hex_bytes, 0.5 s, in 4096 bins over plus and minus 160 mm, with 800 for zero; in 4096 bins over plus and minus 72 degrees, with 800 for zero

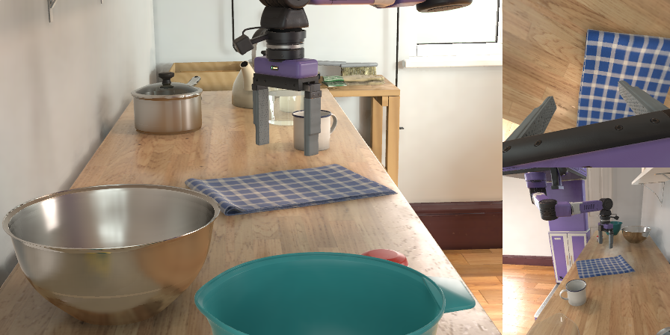R 53 310 1393, 0 100 -1, -65 0 76, 110. Camera 424, 0 25 97, 100 2 0

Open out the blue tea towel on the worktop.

494B60BA77FB7FB9D5000
